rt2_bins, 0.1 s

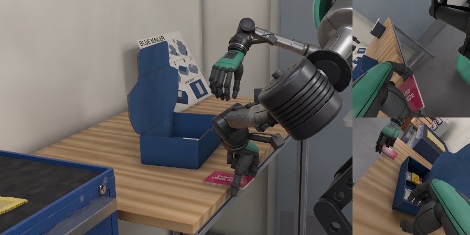R 460 -186 132, 2 10 -99, 9 99 10, 40, tips 15 20 125, 21 74 125, 4 74 125, -13 75 122, -27 77 109. L 289 144 2, 17 -7 -98, -1 100 -7, 87, tips 15 4 124, 23 -97 125, 7 -98 125, -10 -41 66, -22 -39 59. Base. Camera -140 1225 484, 47 -84 -26, -88 -48 -3

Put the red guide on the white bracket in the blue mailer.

0 128 128 128 128 128 128 149 128 128 128 128 128 128 128 128 128 128 128 128 128 128 128 128 128 128 128 128 128 25 128 128 128 128 128 128 128 128 128 128 128 128 128 128 128 128 128 128
